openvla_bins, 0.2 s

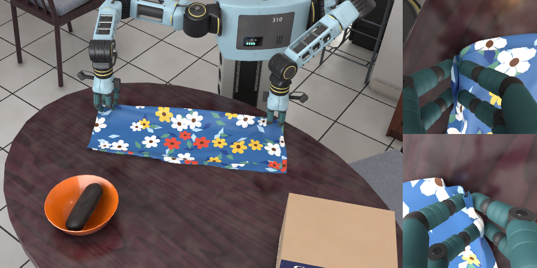R -313 -87 1781, -3 77 64, 24 -62 75, 0, tips 18 -9 130, 19 7 131, -19 22 129, -19 7 127. L 237 -31 1742, -3 77 64, -10 64 -76, 0, tips 18 -4 128, 19 -21 129, -19 -22 129, -19 -7 126. Camera 1981, 2 -72 -69

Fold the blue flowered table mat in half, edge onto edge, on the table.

125 121 104 121 139 138 0 128 128 128 128 128 128 128 128 128 128 128 128 126 123 102 120 127 128 0 128 128 128 128 128 128 128 128 128 128 128 128
